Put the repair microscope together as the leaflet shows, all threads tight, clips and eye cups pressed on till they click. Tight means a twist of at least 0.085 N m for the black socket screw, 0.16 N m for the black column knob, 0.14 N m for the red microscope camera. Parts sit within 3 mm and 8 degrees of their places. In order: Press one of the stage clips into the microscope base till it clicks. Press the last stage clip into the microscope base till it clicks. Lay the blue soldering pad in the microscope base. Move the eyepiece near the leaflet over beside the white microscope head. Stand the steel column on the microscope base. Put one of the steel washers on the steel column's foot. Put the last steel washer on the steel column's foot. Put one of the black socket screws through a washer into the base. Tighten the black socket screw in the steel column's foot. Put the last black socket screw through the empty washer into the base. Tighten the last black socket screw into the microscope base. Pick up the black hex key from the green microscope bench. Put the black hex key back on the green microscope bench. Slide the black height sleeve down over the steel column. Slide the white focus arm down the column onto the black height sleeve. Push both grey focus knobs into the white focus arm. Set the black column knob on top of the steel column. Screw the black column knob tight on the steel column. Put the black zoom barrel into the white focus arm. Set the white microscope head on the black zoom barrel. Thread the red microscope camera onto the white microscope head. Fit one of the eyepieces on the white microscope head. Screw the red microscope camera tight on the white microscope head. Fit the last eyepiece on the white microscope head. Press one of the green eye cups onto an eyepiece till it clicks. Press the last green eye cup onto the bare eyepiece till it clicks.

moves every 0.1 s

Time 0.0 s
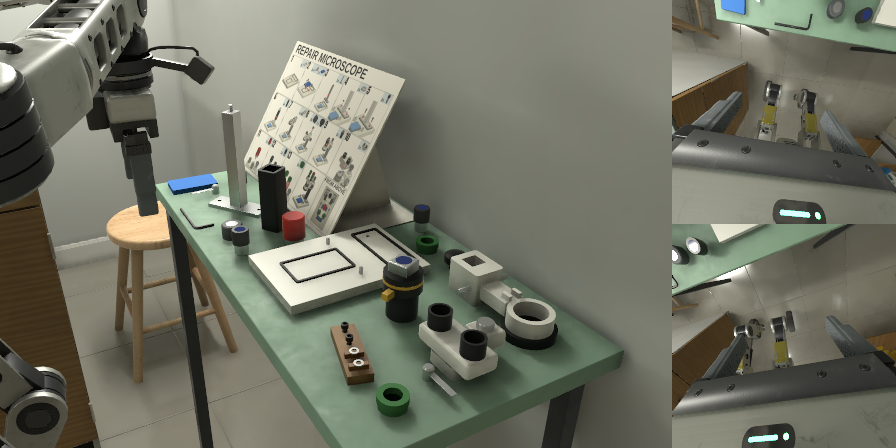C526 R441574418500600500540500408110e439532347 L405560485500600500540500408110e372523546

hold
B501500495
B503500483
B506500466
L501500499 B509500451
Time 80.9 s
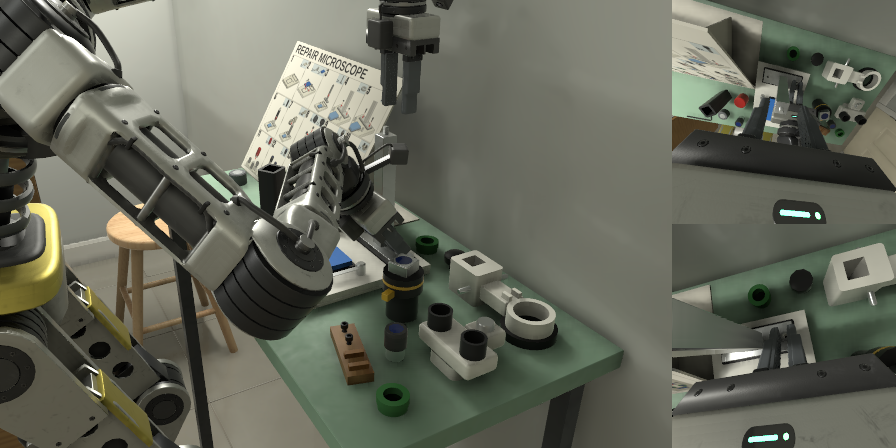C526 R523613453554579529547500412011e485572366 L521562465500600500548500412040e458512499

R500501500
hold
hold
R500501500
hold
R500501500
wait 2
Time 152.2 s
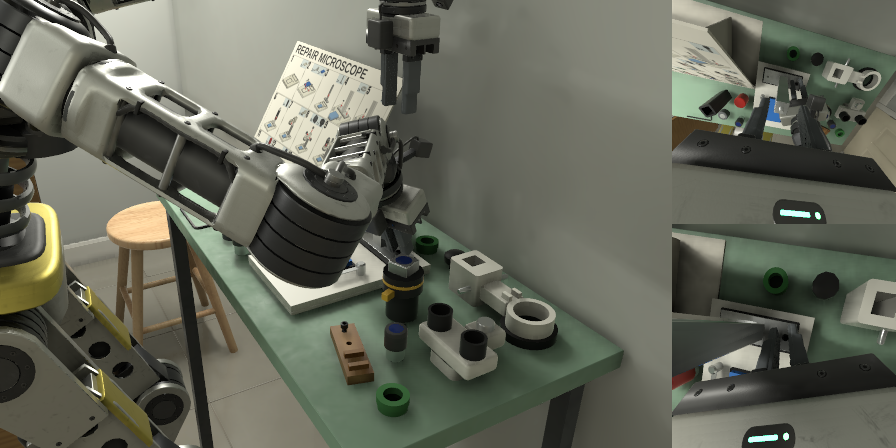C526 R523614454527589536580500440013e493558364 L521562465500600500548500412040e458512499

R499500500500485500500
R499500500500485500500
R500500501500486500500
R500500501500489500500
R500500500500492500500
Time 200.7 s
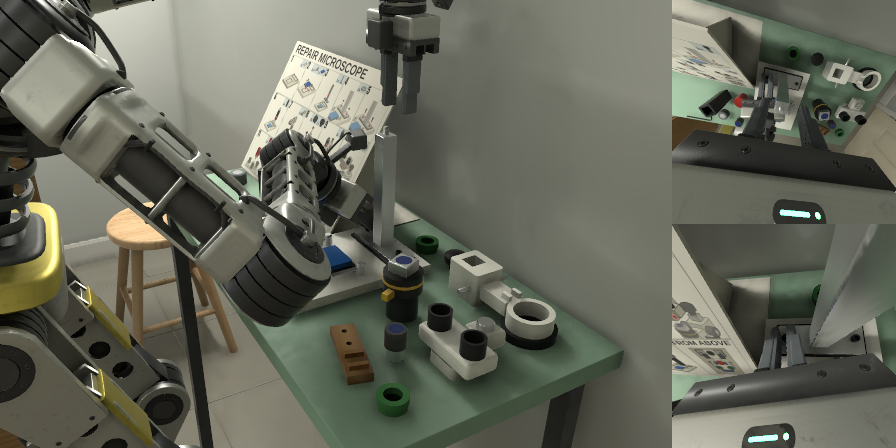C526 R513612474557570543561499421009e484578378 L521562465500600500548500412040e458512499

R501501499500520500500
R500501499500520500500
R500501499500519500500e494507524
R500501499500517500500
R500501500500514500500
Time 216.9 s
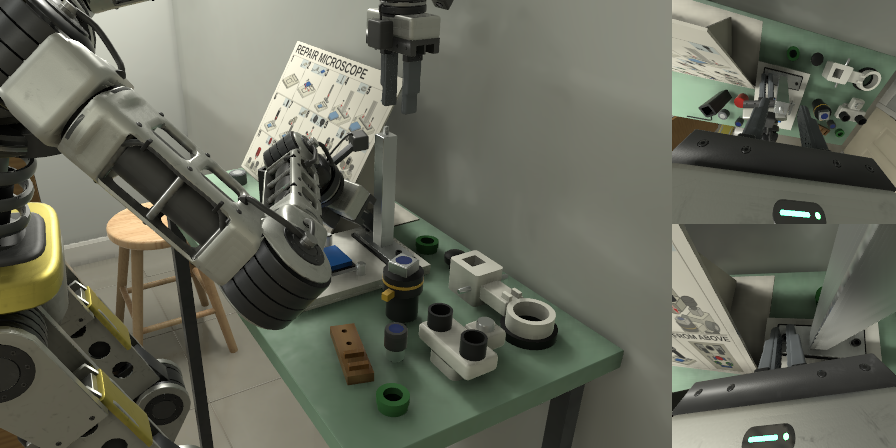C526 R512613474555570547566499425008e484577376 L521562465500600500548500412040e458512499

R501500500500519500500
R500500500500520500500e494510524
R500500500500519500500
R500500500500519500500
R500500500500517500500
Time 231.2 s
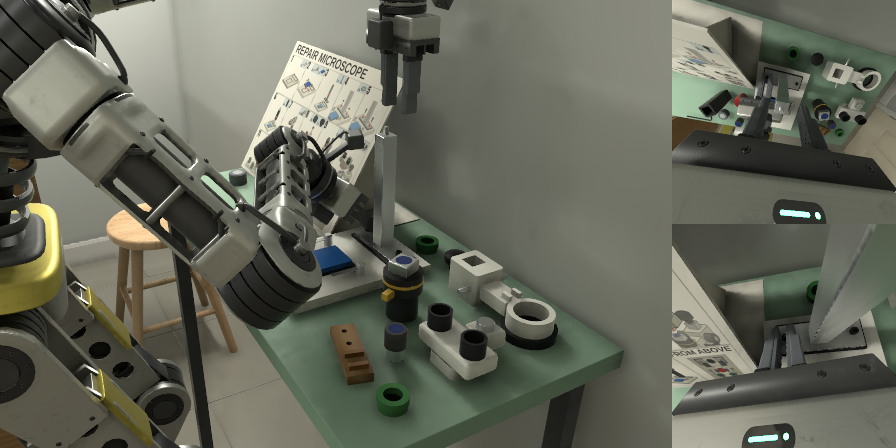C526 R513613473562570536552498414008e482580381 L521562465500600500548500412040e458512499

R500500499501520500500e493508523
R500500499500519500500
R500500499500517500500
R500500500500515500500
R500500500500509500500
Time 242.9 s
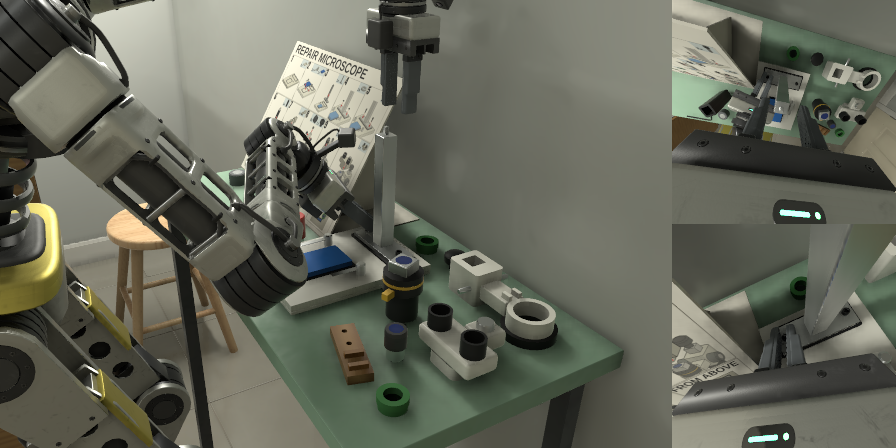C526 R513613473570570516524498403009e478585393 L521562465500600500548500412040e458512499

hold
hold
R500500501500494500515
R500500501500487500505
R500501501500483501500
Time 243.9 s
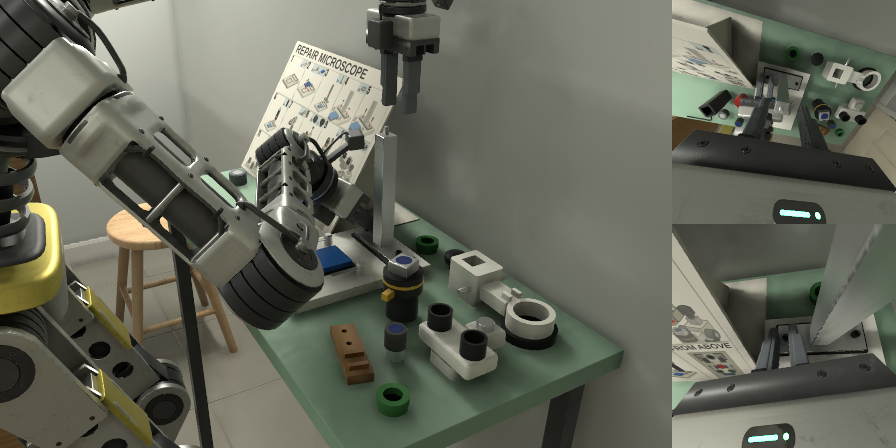C526 R512613474557570543562498422014e483579378 L521562465500600500548500412040e458512499

R499500501501483500500
R499500501501485501500
R500500500500491501500
hold
hold
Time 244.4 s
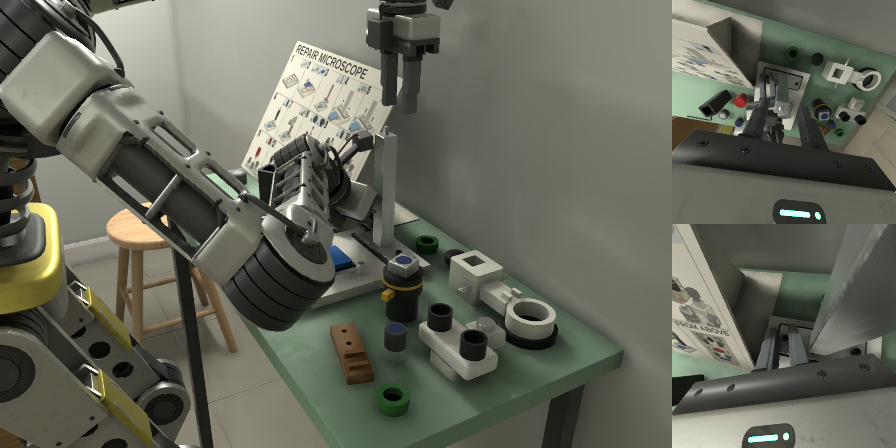C526 R512613474546570555577499436014e485574372 L521562465500600500548500412040e458512499

R500500500500506500486
R500500500500513500500
R500500499500517500500
R500500499500518500500
R500500499500519500500e494511522
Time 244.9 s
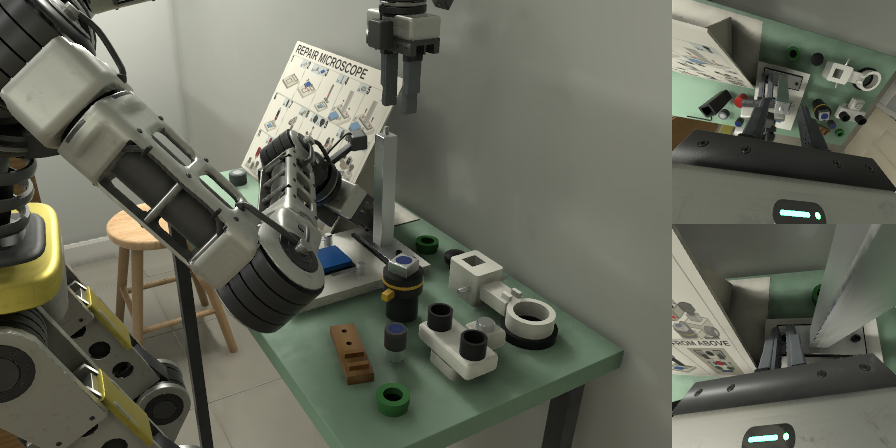C526 R513613474557570543561499421008e482579378 L521562465500600500548500412040e458512499

R500500499500520500500e494509523
R500500499500520500500
R500500499500519500500
R500500499500517500500
R499500500500515500500
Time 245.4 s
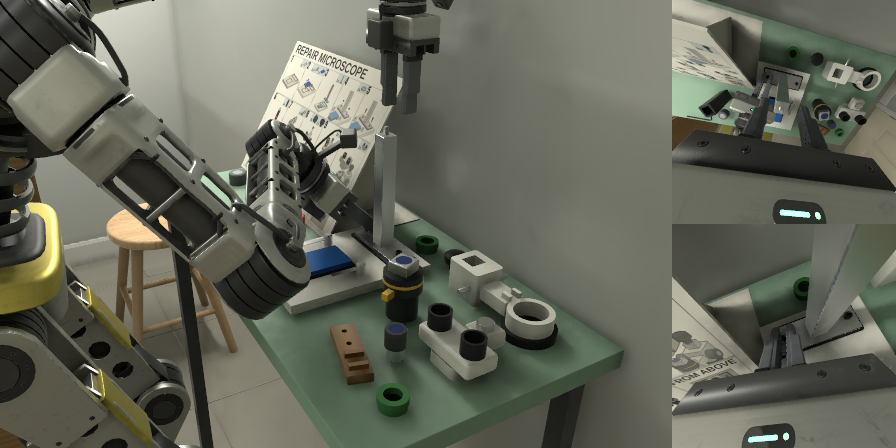C526 R513613473569570520530498404008e478584390 L521562465500600500548500412040e458512499

R499500500500509500500
hold
hold
R499500501500494501514
R499500501500488501505
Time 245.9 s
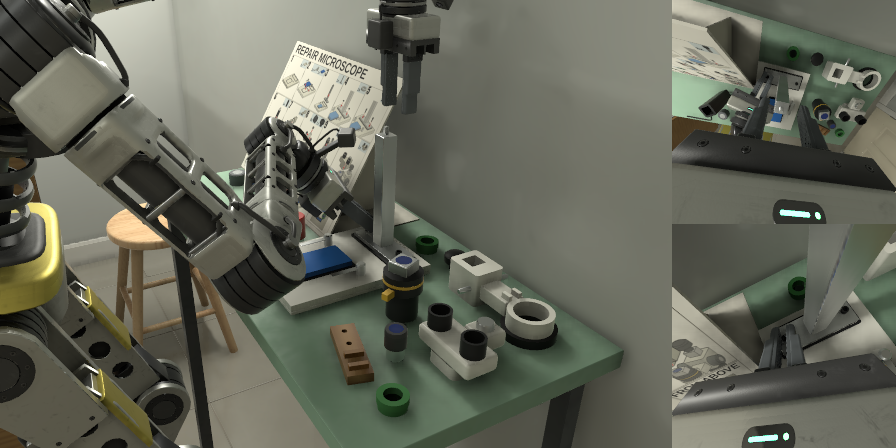C526 R513613473570570515523498403008e478585392 L521562465500600500548500412040e458512499

R499500501501483500500
R500500501501481500500
R500500501500481500500e511489476
R500500501500481500500
R500500501500480500500
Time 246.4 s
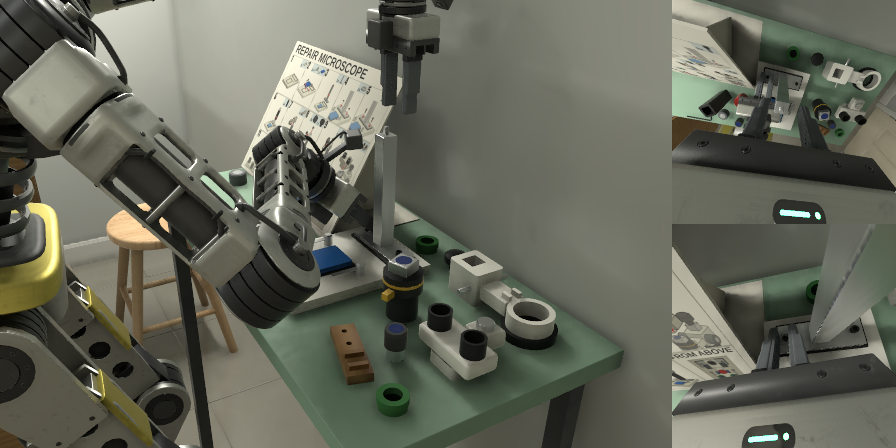C526 R513613474561570537553498415013e482580380 L521562465500600500548500412040e458512499

R499500501500481500500
R499499500500483500500
R499499500500485500500
R500500500500491500500
hold
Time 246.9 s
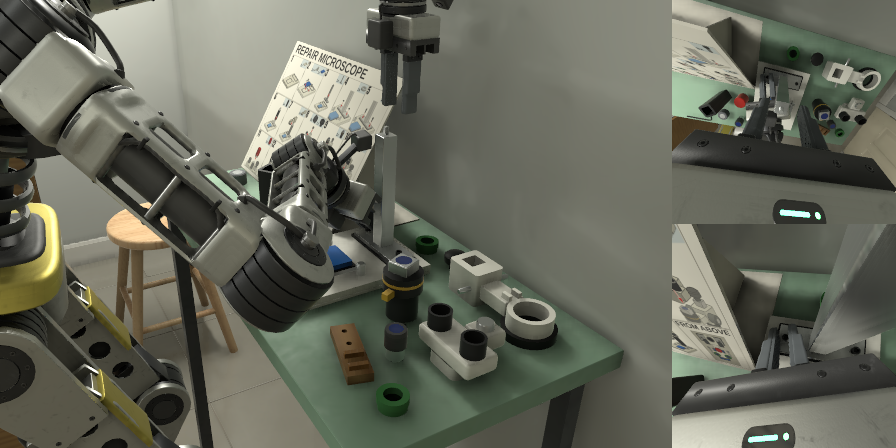C526 R512612474547570555577498436013e485575372 L521562465500600500548500412040e458512499

hold
hold
R500500500500506500487
R501500500500513500500
R501500500500517500500
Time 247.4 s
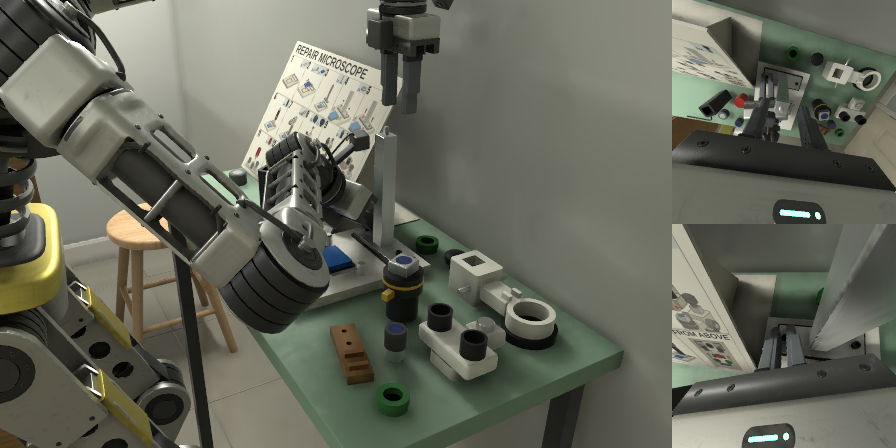C526 R512613474553570548569498427009e484577374 L521562465500600500548500412040e458512499

R501500499500518500500e494511519
R501500499500519500500e494510521
R500500500500520500500e492510523
R500500500501520500500
R500500499501519500500
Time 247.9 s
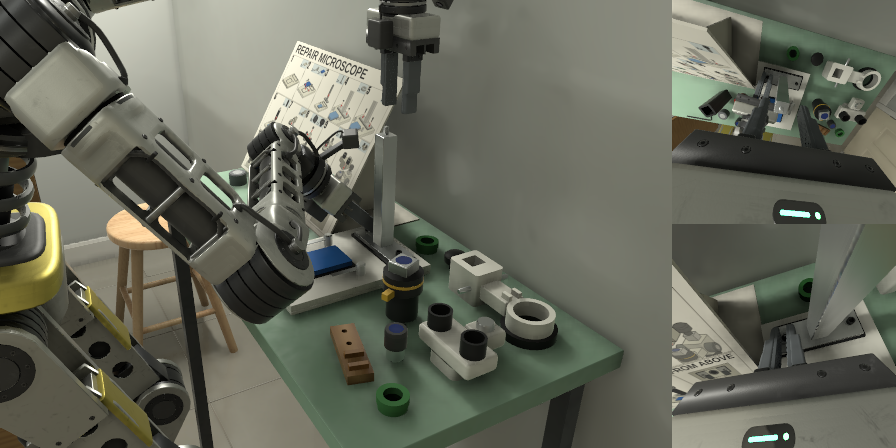C526 R513613473567570526538498407009e480583386 L521562465500600500548500412040e458512499

R500500500500517500500
R500500500500514500500
R500500500501508500500
hold
hold
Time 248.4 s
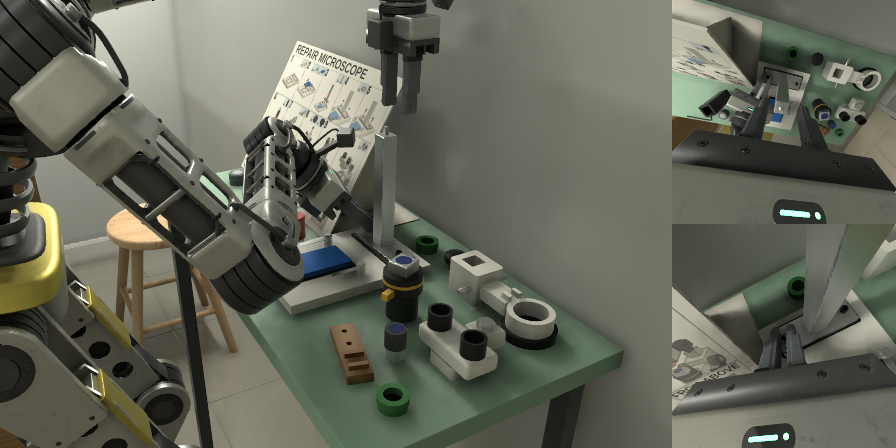C526 R513613473571569514522498402009e477585393 L521562465500600500548500412040e458512499

R500500501500494501514
R500500501500487501505
R500500501500483500500
R500501501500482500500e510491476
R499500501500481500500e511489476
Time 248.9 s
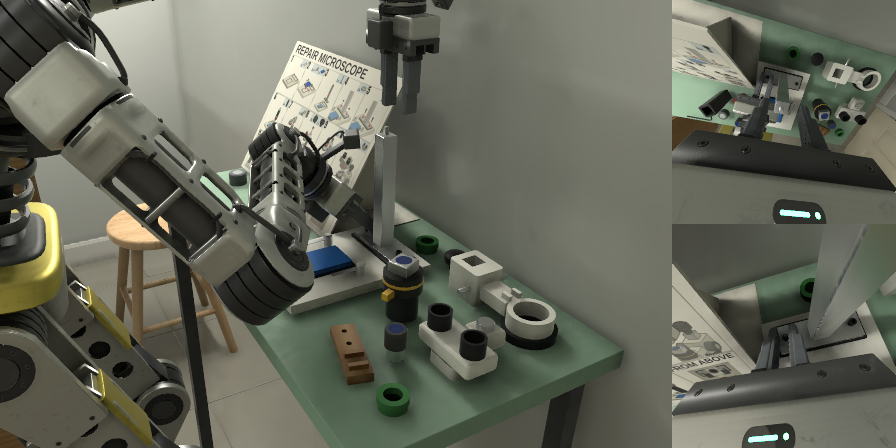C526 R513613473564570532546498411014e480582385 L521562465500600500548500412040e458512499

R499500501500480500500
R499500501500480500500
R500500500500481500500
R500500500500483500500
R500499501501486500500
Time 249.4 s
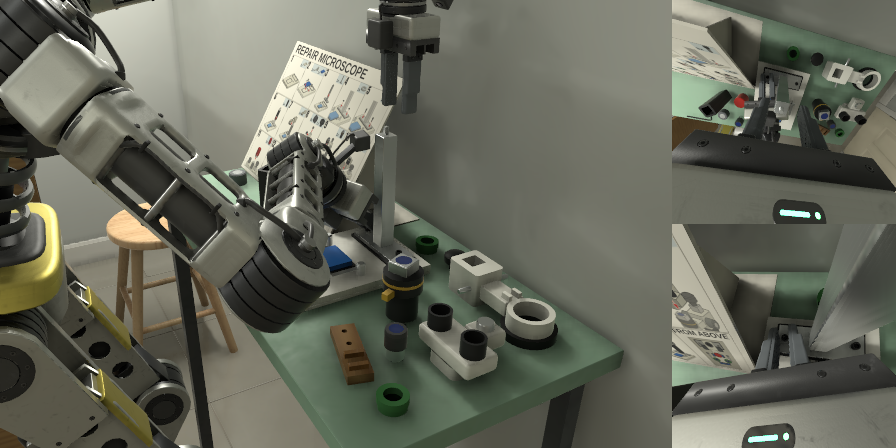C526 R512613474549570552574498432014e484576374 L521562465500600500548500412040e458512499

R500499501501491500500
R500500500
hold
hold
R500500500500506500486
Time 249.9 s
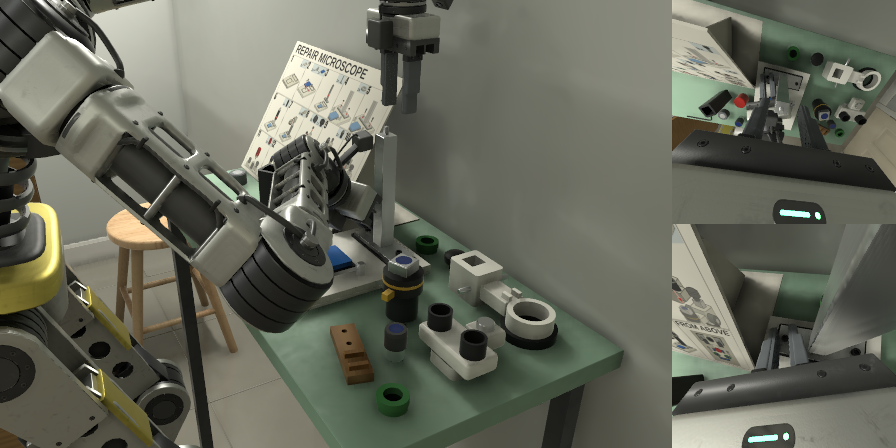C526 R512613474547569554577498436014e485575371 L521562465500600500548500412040e458512499

R500500499500513500500
R500500499500517500500e495511517
R500500499500519500500
R500500499500519501500
R500500499500519501500
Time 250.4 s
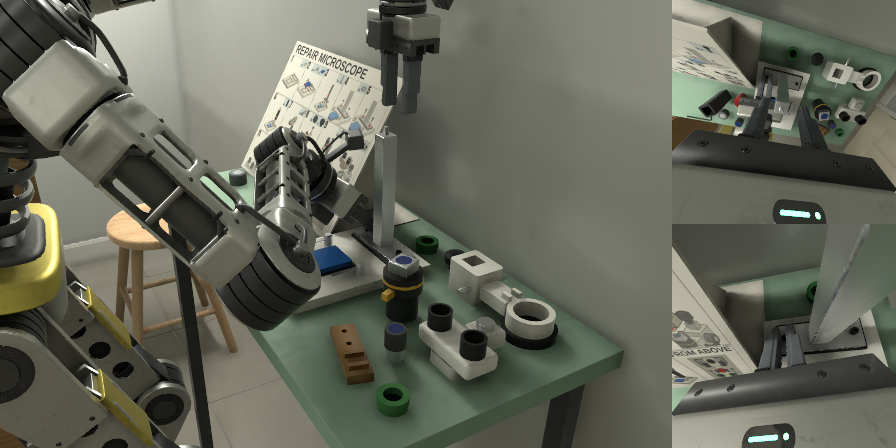C526 R513613473561570539555499416008e482581380 L521562465500600500548500412040e458512499

R500500499500519500500
R500500499500519500500
R500500499500518500500
R500500500500515500500
R499500500500508500500
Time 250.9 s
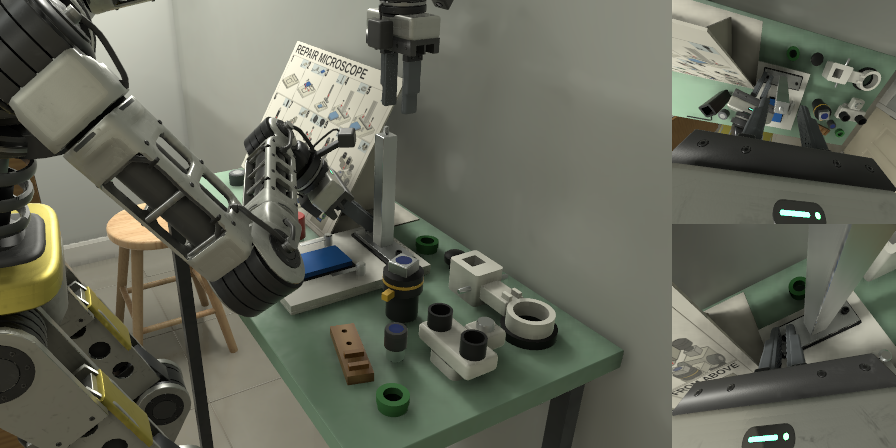C526 R513613473570570515522498403008e477585393 L521562465500600500548500412040e458512499

hold
hold
R499500501500494500515
R499500501500488501505e508494484
R500500500500483501500
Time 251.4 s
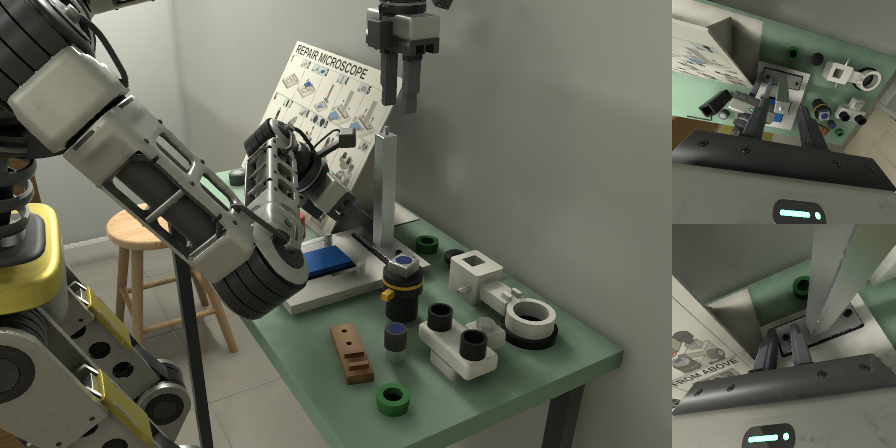C526 R513613473568570523533499406013e478584390 L521562465500600500548500412040e458512499

R500500501500481500500
R500500501500481500500
R500500501500481500500
R499500501500480500500
R499500501500481500500
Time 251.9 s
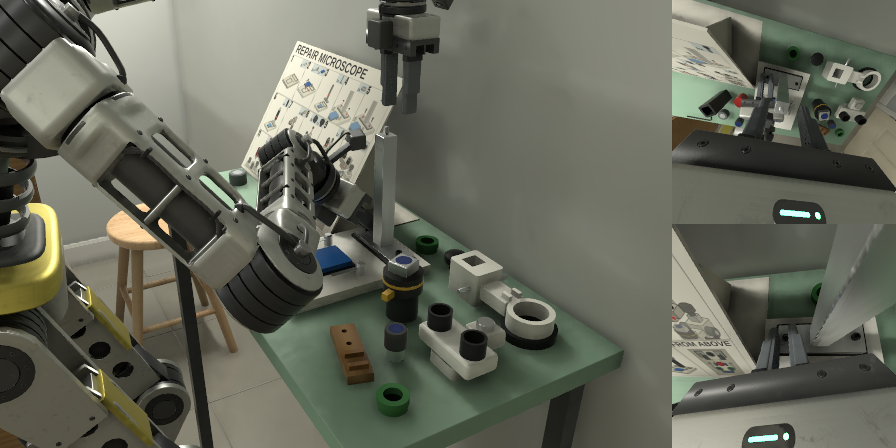C526 R512613474555570545565498424013e482579378 L521562465500600500548500412040e458512499

R499500501500483500500e509485482
R499500500500485500500
R500500500501491500500
R500500500
hold
hold
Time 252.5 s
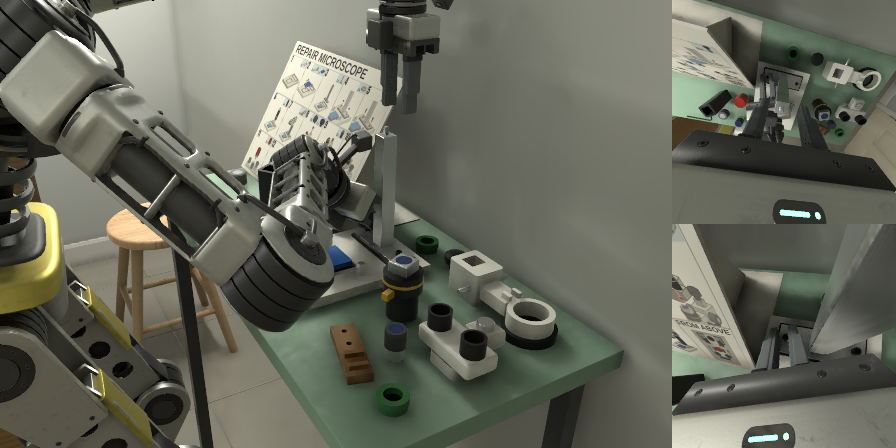C526 R512613474546569555577499437013e485574371 L521562465500600500548500412040e458512499

R501500500500506500487
R501500500499513500500
R500501500499517500500
R500501499500518500500
R500501499501519500500
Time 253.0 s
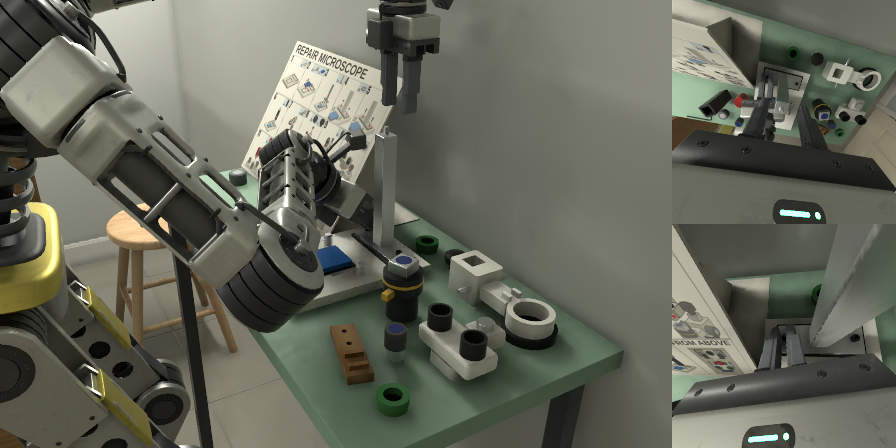C526 R513612473558570542561498421009e482579378 L521562465500600500548500412040e458512499

R500501499500520501500
R500501499500519501500e494509524
R500501499500519500500e494507524
R500501500500518500500
R500501500500515501500
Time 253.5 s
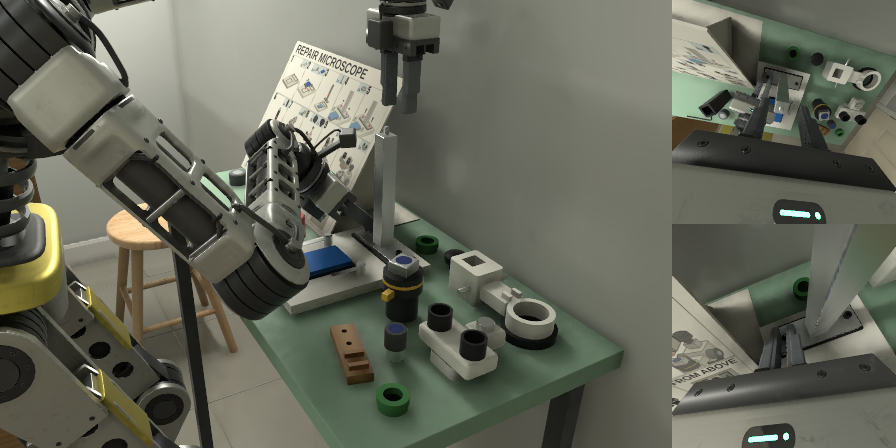C526 R513612473569569519529498404009e478584391 L521562465500600500548500412040e458512499

R500501500500508501500
hold
hold
R499501501501494500515
R499501501500487500505
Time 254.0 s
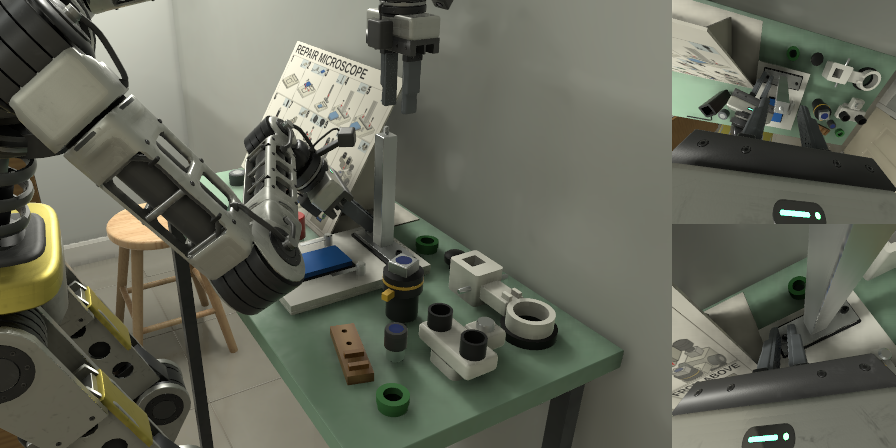C526 R513613473570570517525499403024e477585392 L521562465500600500548500412040e458512499

R500500501500483500500
R500499501500482500500
R500500501500481500500
R500500501500481500500e511487476
R500500501500481500500
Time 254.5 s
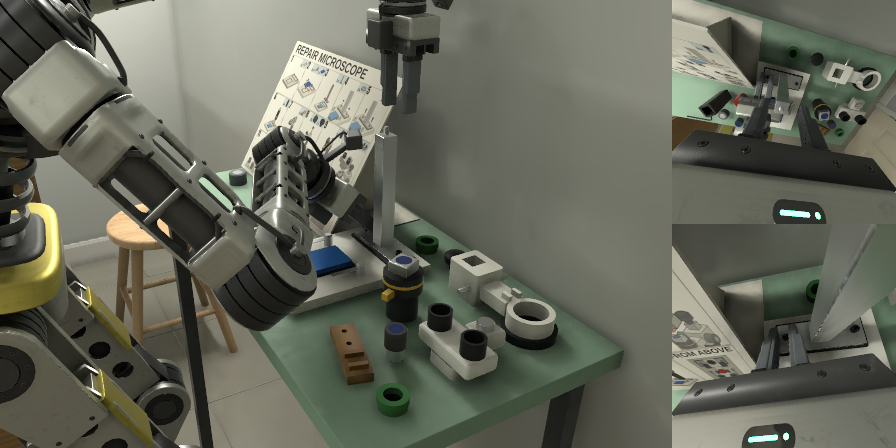C526 R512613474560570539556498417014e482581380 L521562465500600500548500412040e458512499

R499500501500481500500
R499500500500482500500
R500499500501485500500
R500499500501491500500
hold
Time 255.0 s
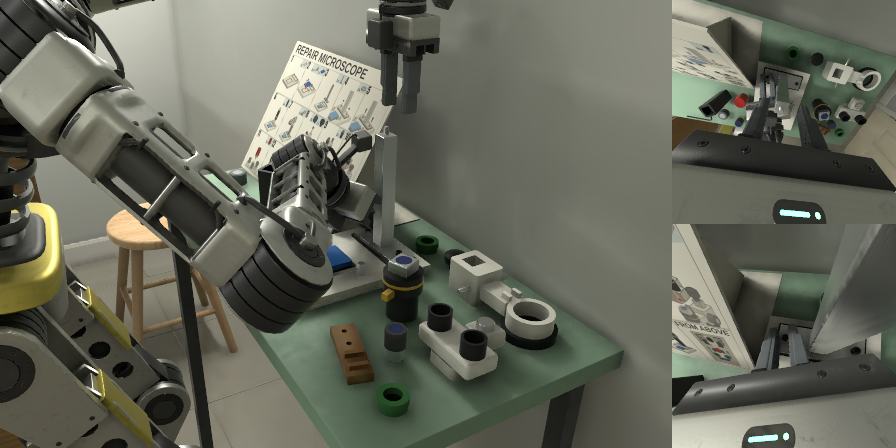C526 R512613474547569555577498436014e485575371 L521562465500600500548500412040e458512499

hold
hold
R500500500500506500486
R501501500500513500500
R501501500500517501500
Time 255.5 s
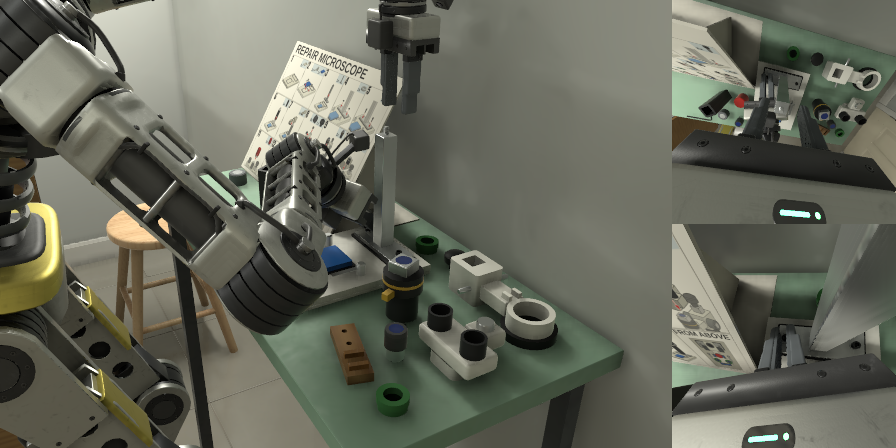C526 R512612474551569551571498430009e484577374 L521562465500600500548500412040e458512499

R501501500500519501500
R500501499500519500500e494511522
R500501499500519500500e494509523
R500501499500520500500
R500501499500519500500
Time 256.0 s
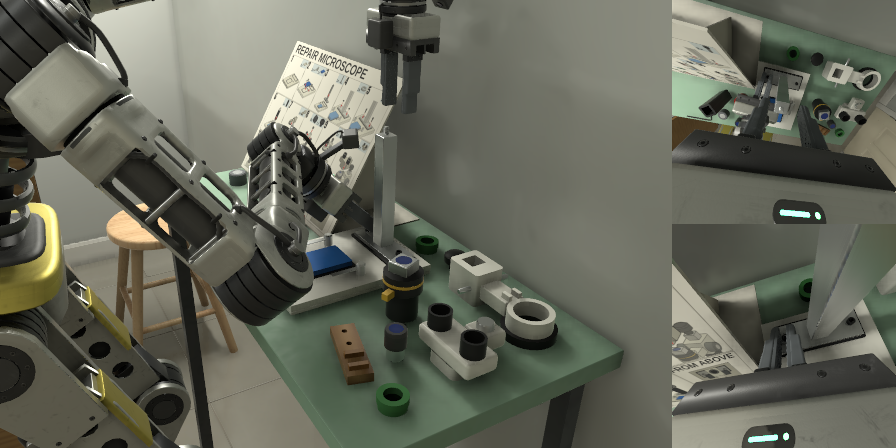C526 R513612473567569527538498408009e480583386 L521562465500600500548500412040e458512499

R500501500500517501500
R499501500500515501500
R499501500500509500500
hold
hold
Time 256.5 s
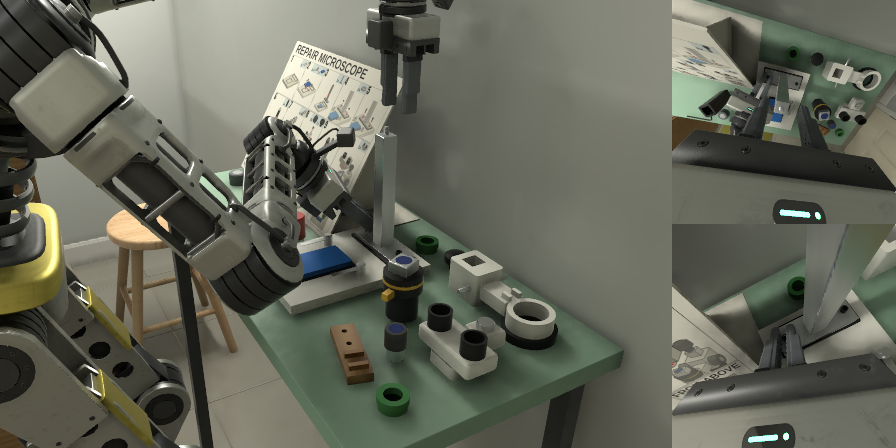C526 R513612473570569514522498402009e477585394 L521562465500600500548500412040e458512499

R499501501500494500514
R499501501500487501505
R500500500500483500500
R501499501500482500500e511490476
R500500501500481500500
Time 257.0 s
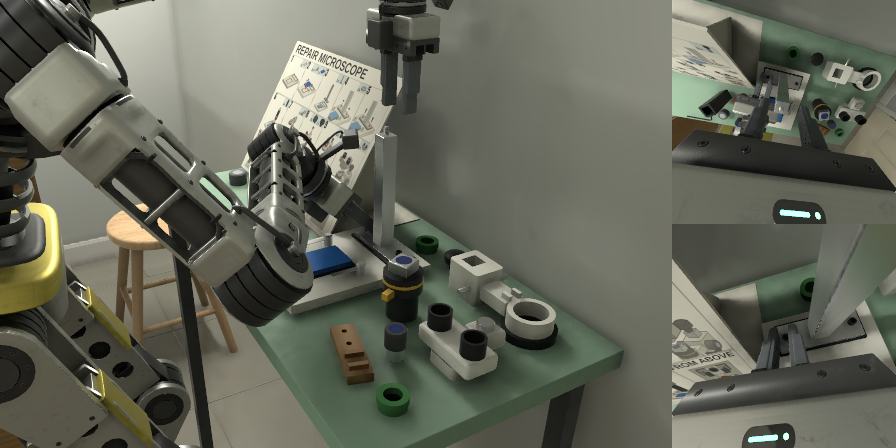C526 R513613473564570532546498411014e480583385 L521562465500600500548500412040e458512499

R500500501500481500500
R499500501500480500500
R499500501500481500500
R499500501500483500500
R500500501500485500500
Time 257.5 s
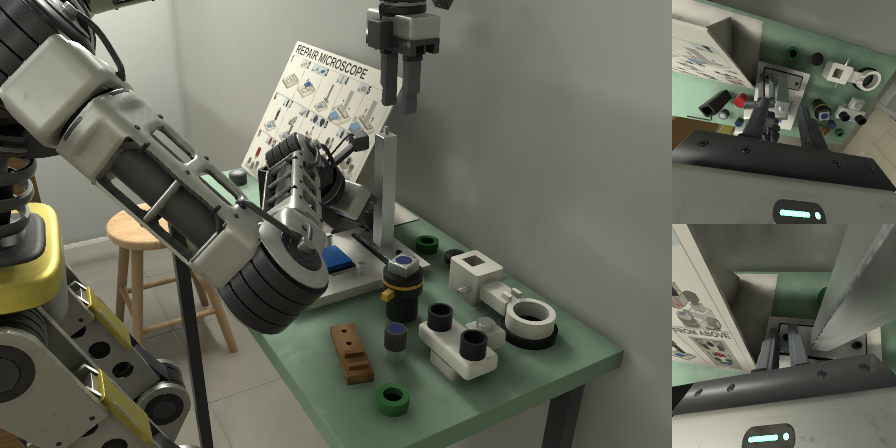C526 R512613474550570552574498432014e484577374 L521562465500600500548500412040e458512499

R500499500500491500500
hold
R500500500
hold
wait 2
R500500500500506501486
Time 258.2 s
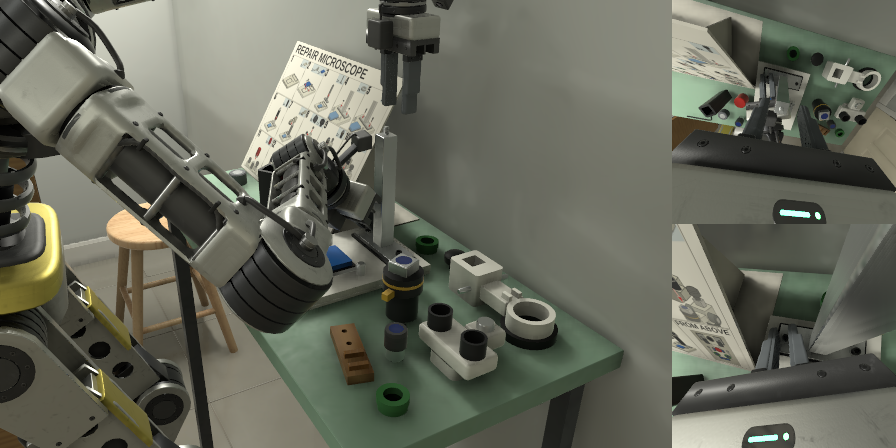C526 R512613474547570554577498436014e485575372 L521562465500600500548500412040e458512499

R501500500500512501500
R501500500500516500500
R501500500501519500500e493512519
R501500500501520500500e493511522
R500500500500519500500e492510523
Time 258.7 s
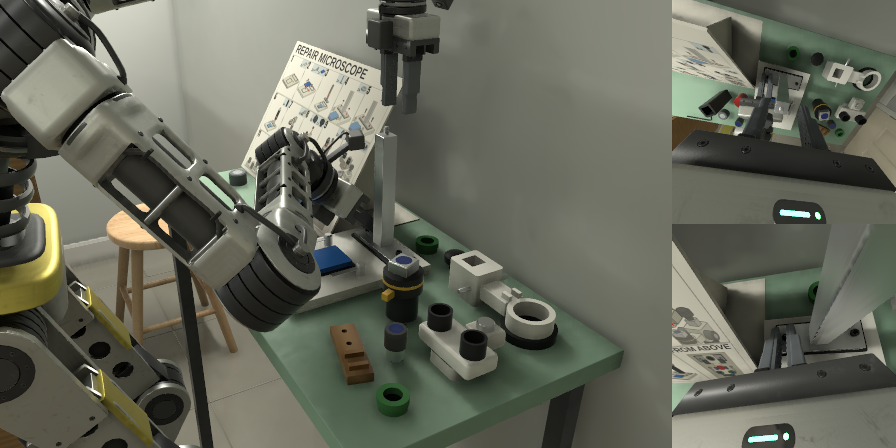C526 R513613473561570538554498416009e482581381 L521562465500600500548500412040e458512499

R500500500500519500500e491510524
R500500500500519500500e492509524
R500500500501518500500
R500500500501515500500
R500500500501508500500
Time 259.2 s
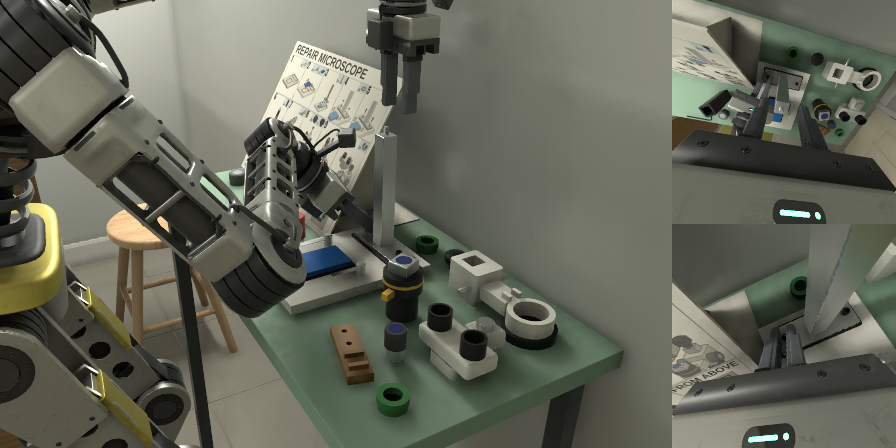C526 R513613473570570518526498404009e477585393 L521562465500600500548500412040e458512499

hold
hold
R500500501500494500515
R500500502500488500505
R500500501500484500500
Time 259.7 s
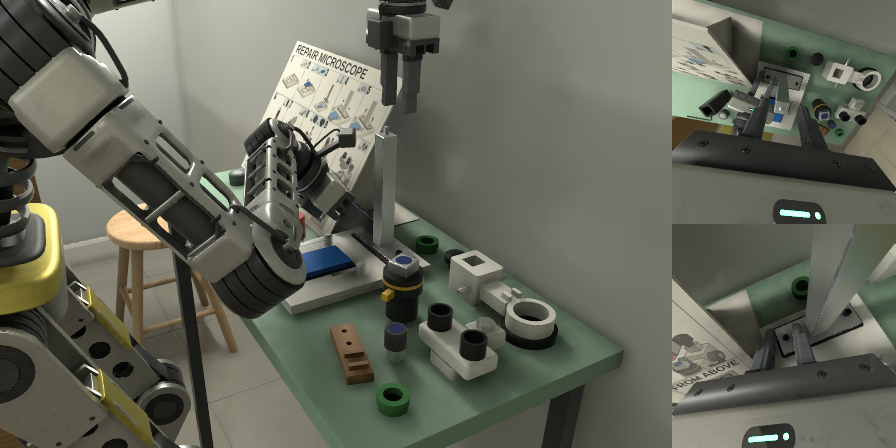C526 R513613473569570521530498405022e478585390 L521562465500600500548500412040e458512499

R499500500500482500500
R499500501500480500500
R500500501500480500500e511487476
R500500501500481500500
R500500501500481500500
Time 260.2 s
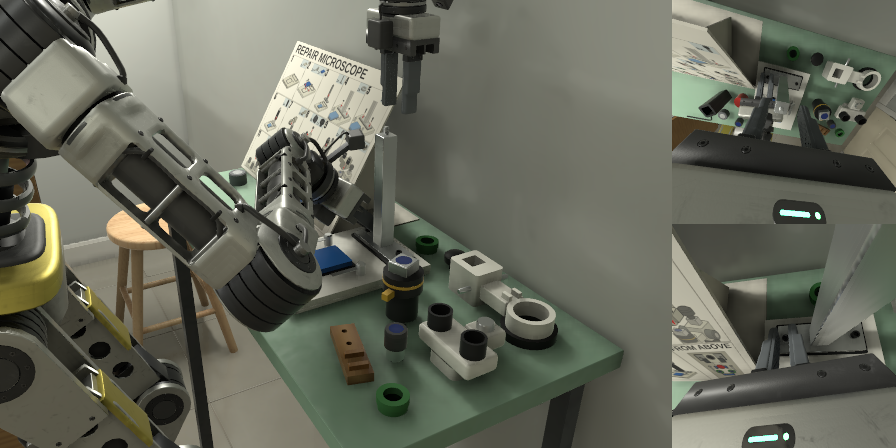C526 R513613474557570543562498421014e483579378 L521562465500600500548500412040e458512499

R499500501500482500500
R499499500501485501500
R500500500500492501500
R500500500500498500500
hold
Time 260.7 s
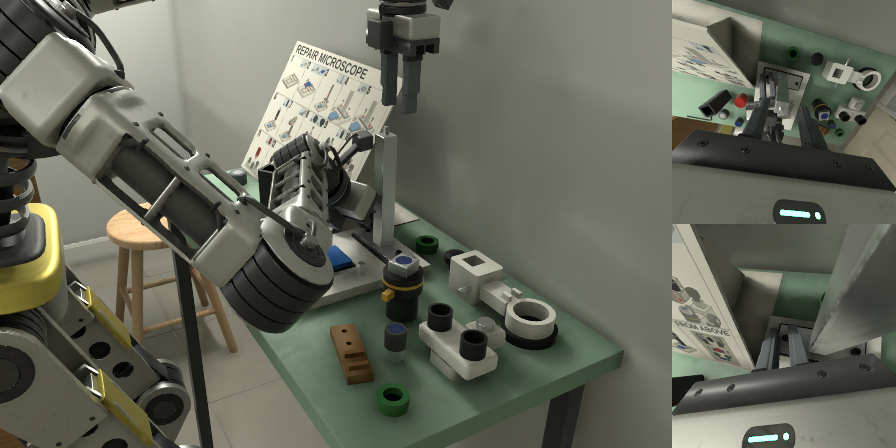C526 R512613474546570555577499436014e485575372 L521562465500600500548500412040e458512499

R500500500500500500500
hold
R501500500500501500486
R501500499500506500500
R500500499500512500500
R500500499500516500500
